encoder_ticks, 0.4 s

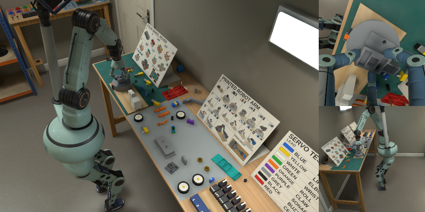R joints -39 17 121 -11 34 49, 315 256 945, 5 0 -100, 100 -2 5, 49, tips 0 -32 146, 28 16 146, -29 17 146. Torso joints 278. Base. Camera -110 -1071 2008, 34 63 -70, 88 -48 -1
1605,2240,3426,1918,2436,2605,49,0,-32,146,28,16,146,-29,17,146,278,0,0,2048

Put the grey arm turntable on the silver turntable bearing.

1605,2246,3427,1915,2430,2606,34,0,-23,143,17,10,142,-17,10,143,278,0,0,2048
